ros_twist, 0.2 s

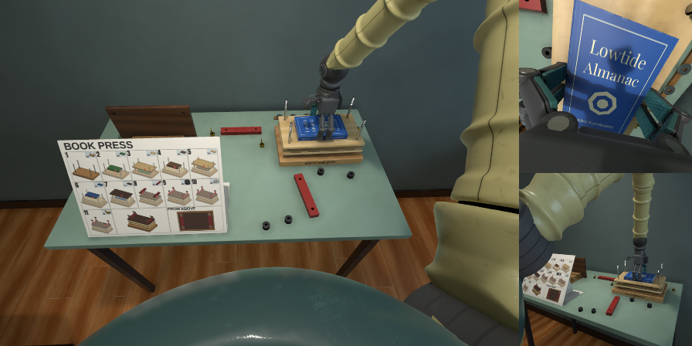R 750 -410 104, 0 0 -100, 98 -19 0, 112. Head -14 52. Camera 123 -20 723, 60 -15 -78, -25 -97 0

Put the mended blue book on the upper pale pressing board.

twist: {linear: {x: 0.001, y: -0.003, z: 0.005}, angular: {x: 0.00, y: 0.00, z: 0.00}}
gripper: {position: 0.112}
head: {pan: 0.00, tilt: 0.00}
